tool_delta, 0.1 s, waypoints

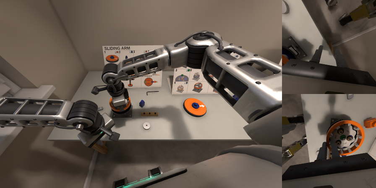R -101 410 269, 0 100 0, -31 0 95, 14. L -156 438 129, 0 100 0, -64 0 -77, 40. Base. Head -14 49. Camera 530, 0 75 66, 100 0 0

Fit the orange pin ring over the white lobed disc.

R500500503500500501486 L500500500500500499500 B500500500 E502500
